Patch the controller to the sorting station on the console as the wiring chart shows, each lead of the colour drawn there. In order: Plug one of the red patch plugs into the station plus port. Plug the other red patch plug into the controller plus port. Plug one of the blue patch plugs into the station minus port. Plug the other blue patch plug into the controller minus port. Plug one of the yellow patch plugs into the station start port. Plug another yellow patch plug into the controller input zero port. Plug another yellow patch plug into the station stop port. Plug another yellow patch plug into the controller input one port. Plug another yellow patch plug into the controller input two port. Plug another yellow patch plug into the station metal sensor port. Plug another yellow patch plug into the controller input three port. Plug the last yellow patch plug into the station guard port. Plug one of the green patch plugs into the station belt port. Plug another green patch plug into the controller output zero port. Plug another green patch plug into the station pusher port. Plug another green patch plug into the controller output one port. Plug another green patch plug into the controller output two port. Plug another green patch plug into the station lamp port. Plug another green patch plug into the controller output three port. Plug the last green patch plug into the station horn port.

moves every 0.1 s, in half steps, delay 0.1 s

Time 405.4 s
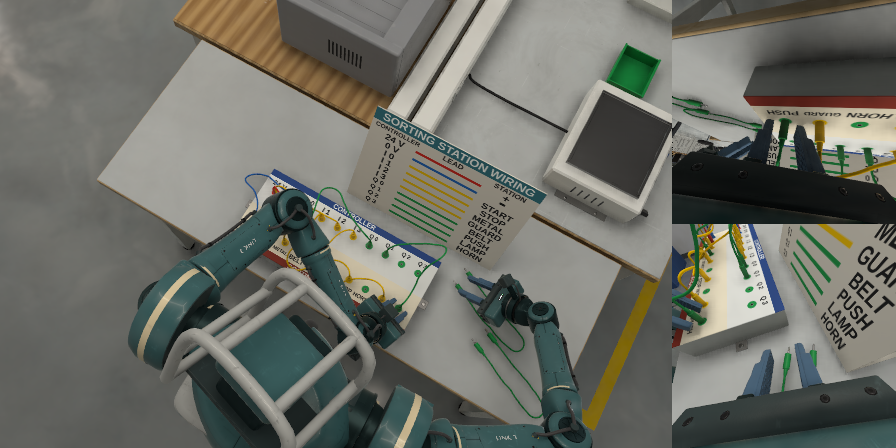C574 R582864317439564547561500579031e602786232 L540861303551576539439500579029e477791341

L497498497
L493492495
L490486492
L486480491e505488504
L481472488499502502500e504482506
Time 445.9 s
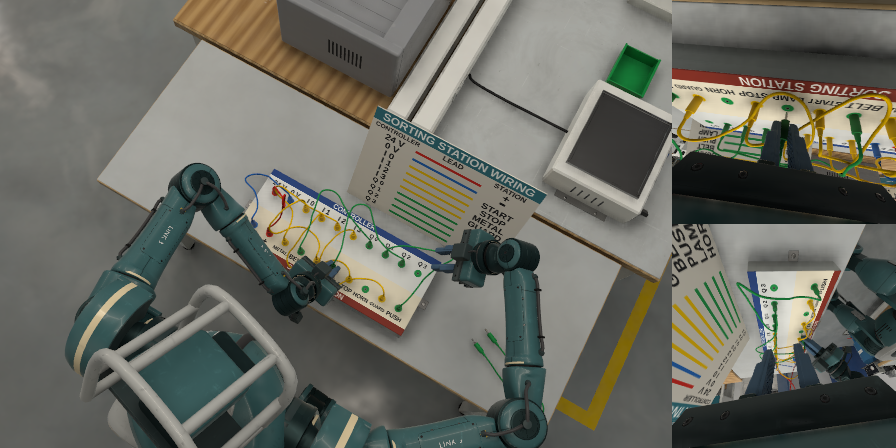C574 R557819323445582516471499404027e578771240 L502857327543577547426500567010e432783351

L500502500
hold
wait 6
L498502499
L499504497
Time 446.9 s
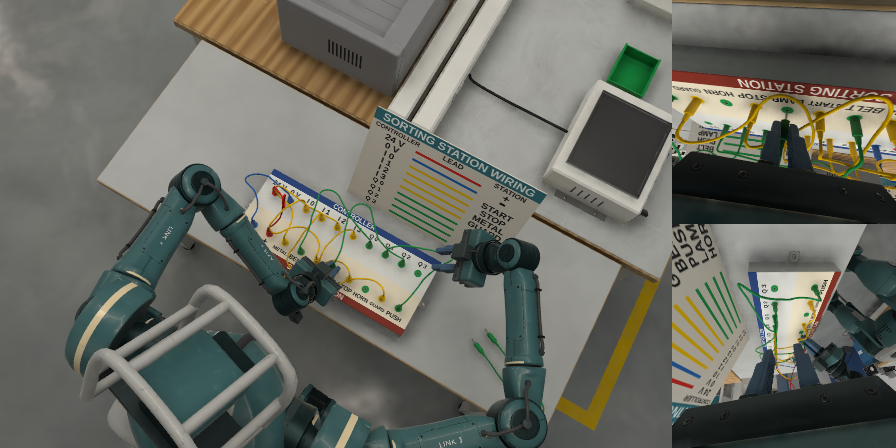C574 R557819323445582516471500404027e578771240 L502857327543577547426500567010e432783351

L499504497
L500504500
L500508500
L500510500
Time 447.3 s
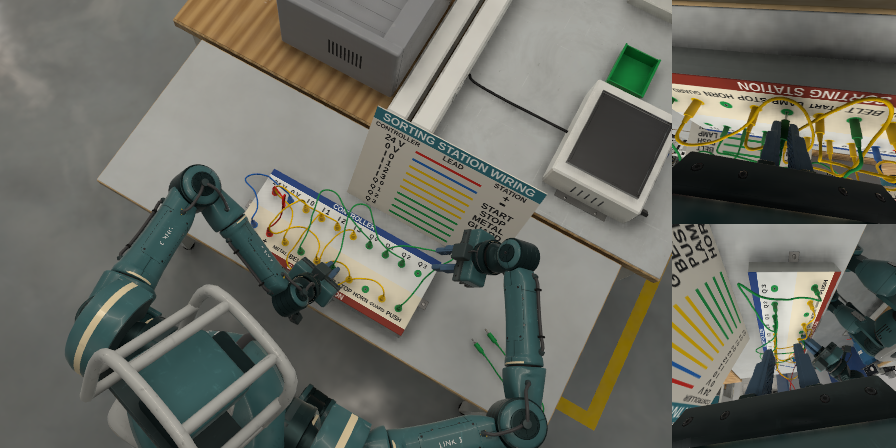C574 R557819323445582516471500404027e578771240 L501858327543577547426500567010e432784351

L500510500
L499508497
L499506497
R500500500
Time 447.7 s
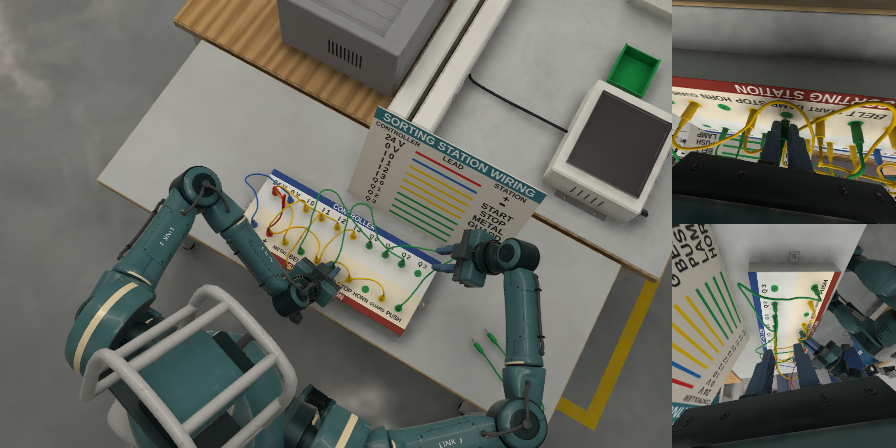C574 R557819323445582516471500404027e578771240 L502860327543577548426500567010e432785350

hold
hold
L499506497
L499510497
L499512497
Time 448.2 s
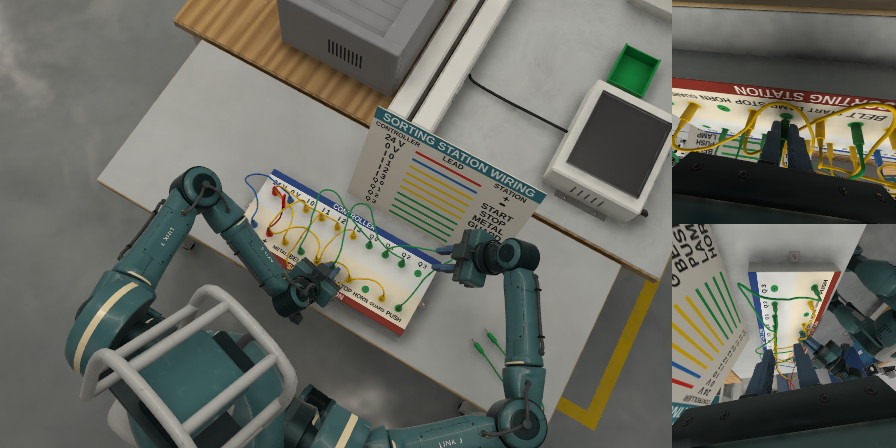C574 R557819323445582516471500404027e578771240 L502860327543577548426500567010e432785350

L499514497
L499516497
L499518497
L501520498
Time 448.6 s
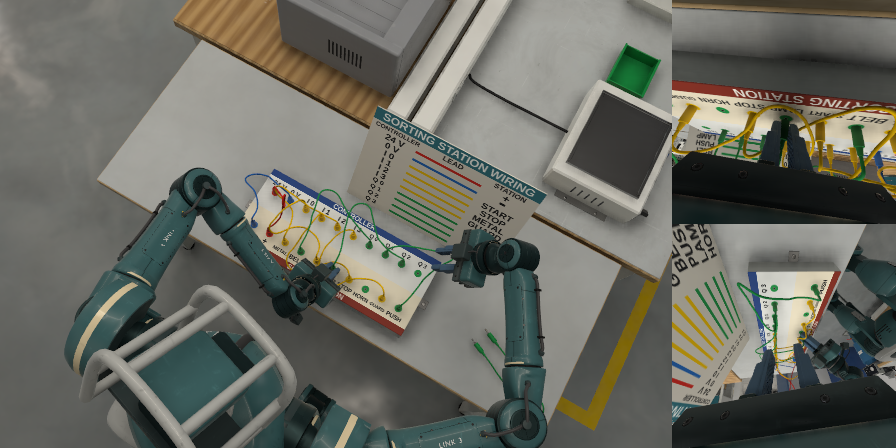C574 R557819323445582516471500404027e578771240 L501861327544576548426500567010e432786350

L501518498
hold
hold
L500512500e502496501
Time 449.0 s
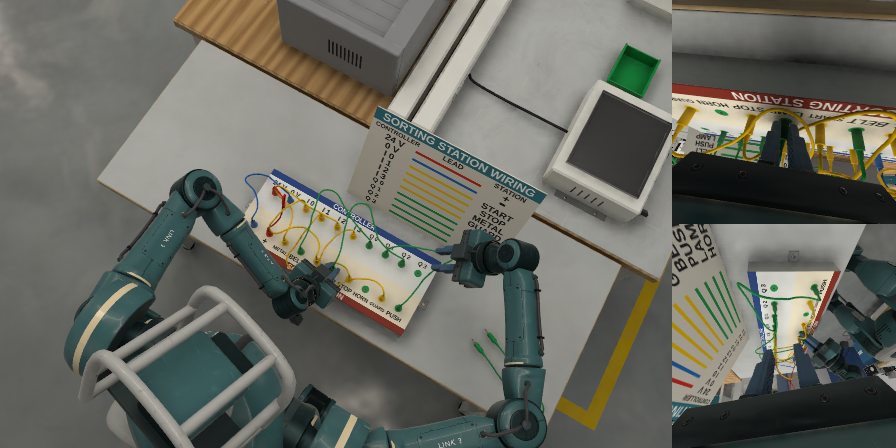C574 R557819323445582516471500404027e578771240 L501862327544576549426500567010e432787350

L500508500
L500502500
L500498500
hold
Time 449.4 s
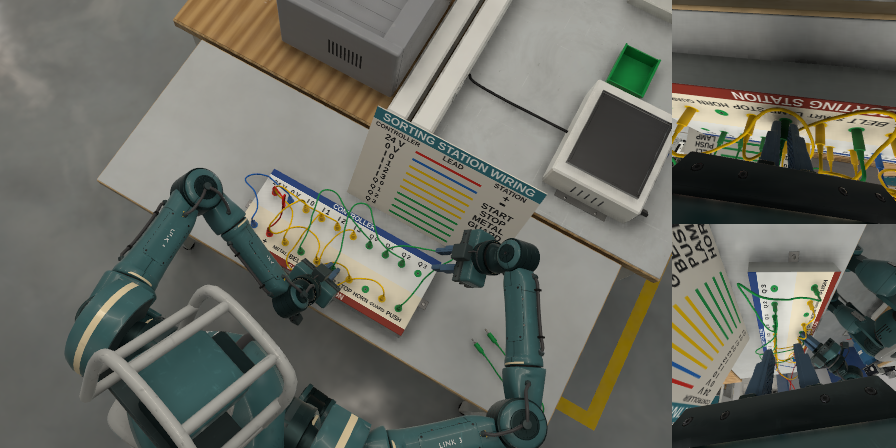C574 R557819323445582516471500404027e578771240 L501862327543576548426500567010e432786350

hold
hold
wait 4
L498500499500500500514
hold
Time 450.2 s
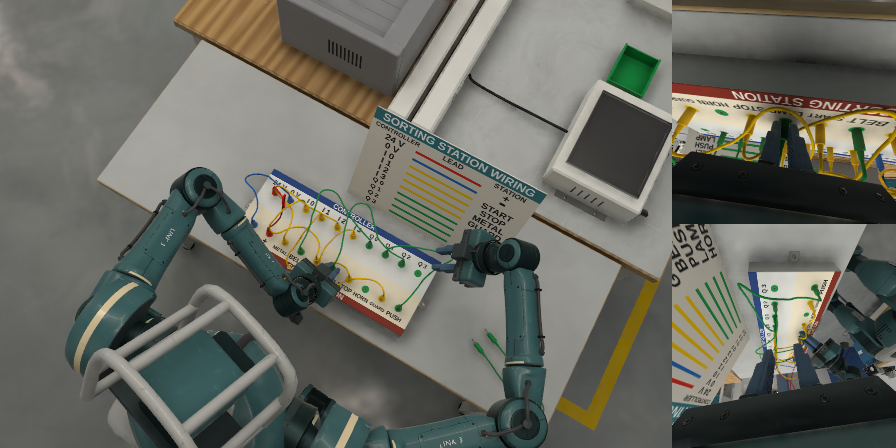C574 R557819323445582516471500404027e578771240 L502862327543577547426500567010e432786350

L499502497
L500502500
hold
hold
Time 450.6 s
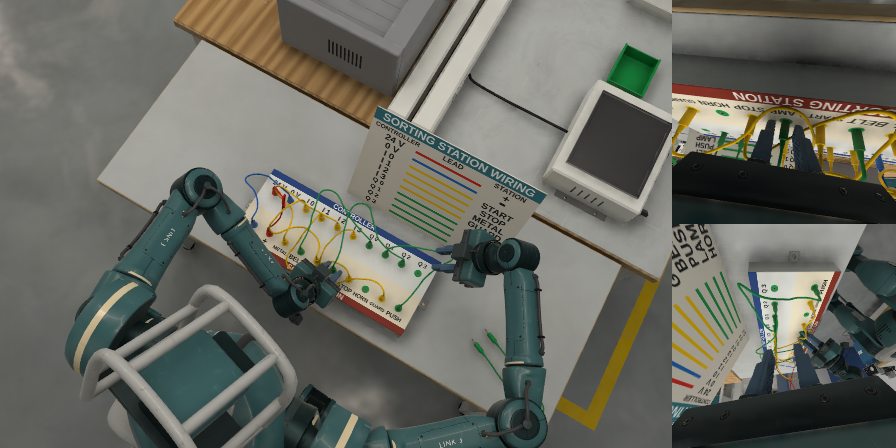C574 R557819323445582516471500404027e578771240 L501862327543577547426500567024e432786350

hold
R503500499499504497504 L499498497
R508502497499510497500 L495494496
R514504492498516495500 L492488493
R517506489495522492500 L489482489
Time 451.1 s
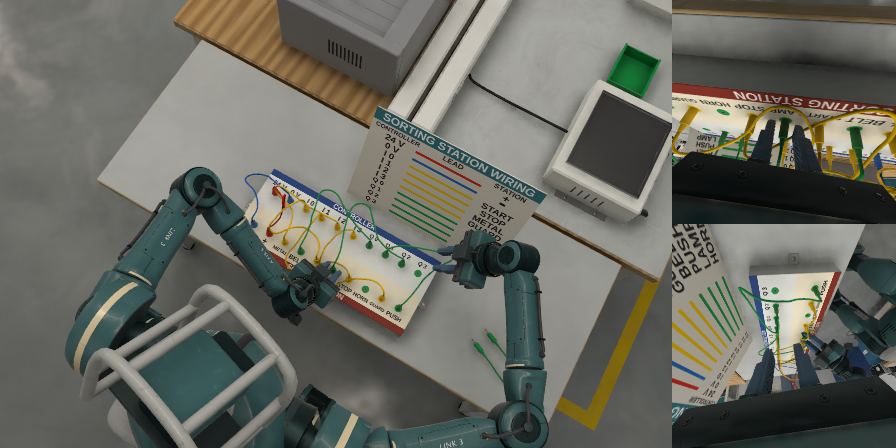C574 R559820322448584519465499406027e579771237 L500860326543577547426500567024e432785350

R521506489493528489500 L488478487
R526508488494532487500 L486476486
R526508487492534486500e502484471 L486472486500502500500e498480506
R525508484492534488500e503484475 L486466486500506500500e497474507
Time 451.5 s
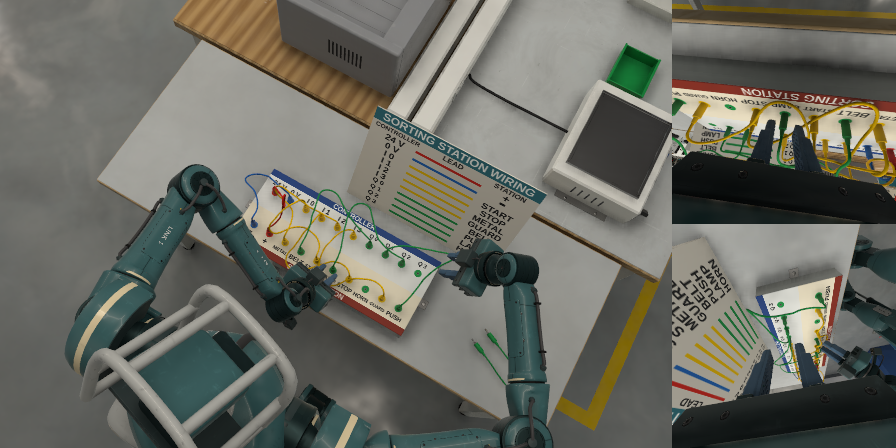C574 R563821320460588524447499415031e579770232 L498856323543577547426501567024e431784351

R525508484492534488500 L488458487499510502500e492468510
R526510482489534489500 L490450488499514504500e489462513
R526508482489532489500 L493444489497518503500e484452515
R527510480487532489500 L493444489497522501500e477450515
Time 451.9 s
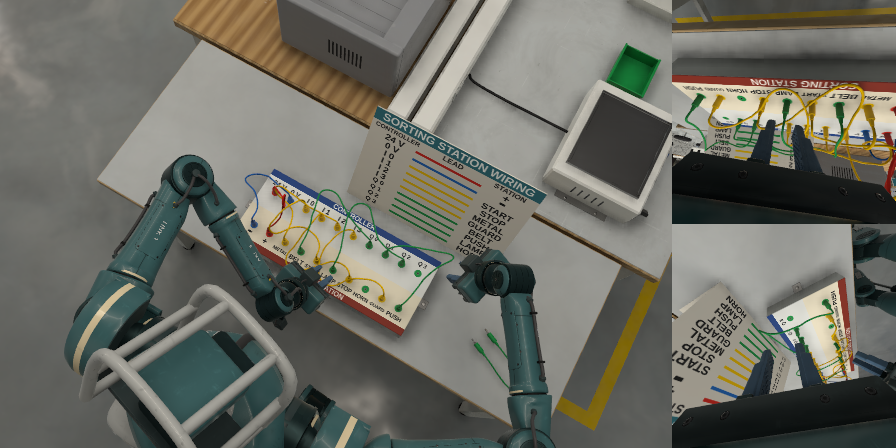C574 R569823316474593526427499432031e580767227 L495846320546578542432500573024e429777353

R526508482486534491500 L495444492499524502500
R524506481488534493500 L495448496499524502500
R524508481488534493500 L497452501499526502500
R525508479486532492500 L499454502500526500500
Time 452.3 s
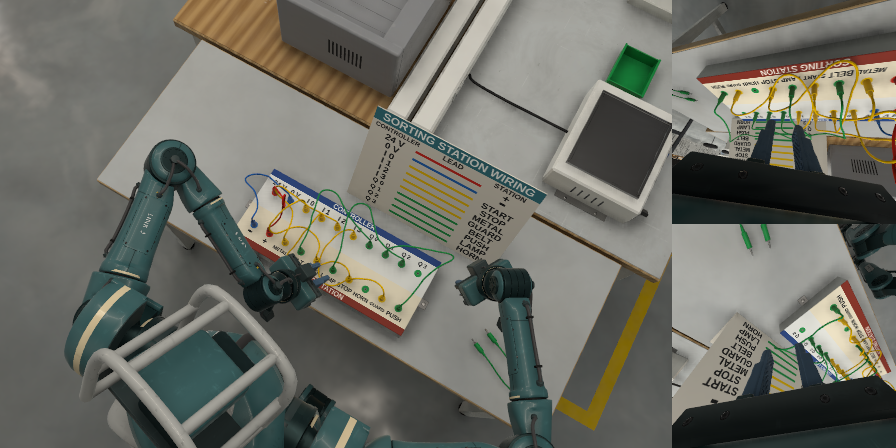C574 R574824312487597523412499453031e580766225 L494834319552579533446500584024e423766356

R525508479485532494500 L499458504500526500500e459450508
R526508482487534495500 L498460506500528500500e456450505
R524506481486534497500 L498464506500526500500e456456503
R521506478486534497500 L499468504498520499500
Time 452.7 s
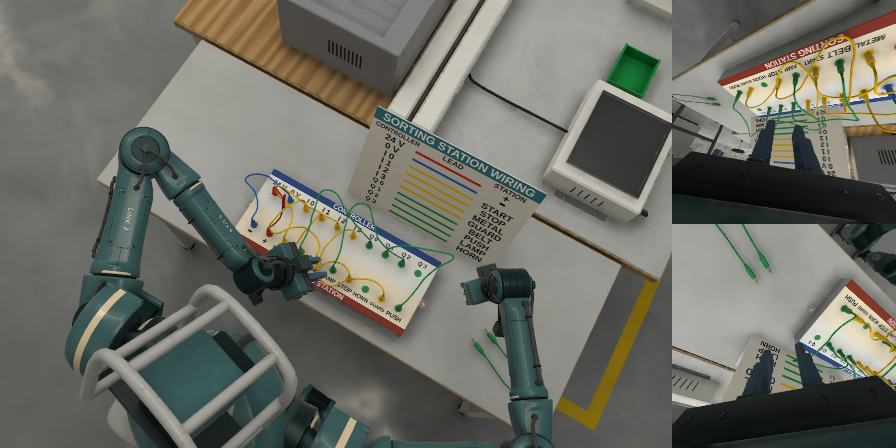C574 R580826308496599515403499477031e580765225 L494825320557579522465500594024e414756358

R519508477485534499500 L499478502500514500500
R520510475485534499500 L500486500500510500500
R517514477485534501500 L500494500
R514514475487534501500
